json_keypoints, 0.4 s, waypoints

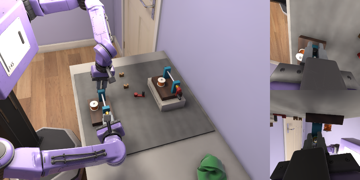R 507 -133 74, -26 91 -31, -90 -35 -26, 15. L 448 14 82, -16 -6 -98, 92 36 -17, 17. Base. Camera 635 -656 790, -3 69 -72, 100 8 3
{"right": {"points": [538.5, -242.9, 111.7, 522.6, -127.3, 78.7, 491.2, -139.4, 69.8]}, "left": {"points": [467.2, 21.7, 200.1, 464.6, 21.1, 78.7, 430.7, 7.6, 85.2]}, "base": [0.0, 0.0, 0.000]}

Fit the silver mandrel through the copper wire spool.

{"right": {"points": [536.3, -239.2, 111.3, 517.5, -124.9, 77.1, 492.0, -134.8, 69.8]}, "left": {"points": [467.3, 21.7, 200.2, 461.2, 19.6, 79.5, 434.3, 8.9, 84.6]}}
